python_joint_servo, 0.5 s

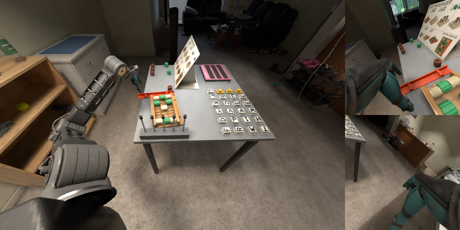R joints 22 114 -15 132 88 -52 43, 432 -365 162, 0 0 -100, 100 0 0, 96, tips 15 -12 123, 21 106 124, 4 106 125, -13 107 122. L joints 136 129 -103 113 50 -88 54, 293 717 124, 25 -8 -96, -31 -95 0, 59, tips 15 3 125, 15 -97 126, 6 -44 74, -10 -40 66. Torso joints 225. Base. Head 63 49. Camera 195 70 557, 30 59 -75, 89 -45 0
right.servo_j([0.388, 1.994, -0.254, 2.312, 1.541, -0.909, 0.752])
right.gripper.move(0.096)
right.move_thumb(0.015, -0.012, 0.123)
right.move_index(0.021, 0.106, 0.124)
right.move_middle(0.004, 0.106, 0.125)
right.move_ring(-0.013, 0.107, 0.122)
left.servo_j([2.370, 2.257, -1.806, 1.978, 0.880, -1.531, 0.936])
left.gripper.move(0.059)
left.move_thumb(0.015, 0.003, 0.125)
left.move_index(0.015, -0.097, 0.126)
left.move_middle(0.006, -0.044, 0.074)
left.move_ring(-0.010, -0.040, 0.066)
torso.move(0.225)
base.move(0.000, 0.000, 0.000)
head.move(1.100, 0.850)

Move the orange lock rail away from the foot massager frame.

right.servo_j([0.386, 1.994, -0.250, 2.311, 1.544, -0.911, 0.751])
left.servo_j([2.426, 2.351, -1.752, 1.936, 0.959, -1.434, 0.860])
left.gripper.move(0.063)
left.move_thumb(0.015, 0.007, 0.125)
left.move_index(0.015, -0.101, 0.126)
left.move_middle(0.007, -0.044, 0.074)
torso.move(0.224)
head.move(1.098, 0.851)
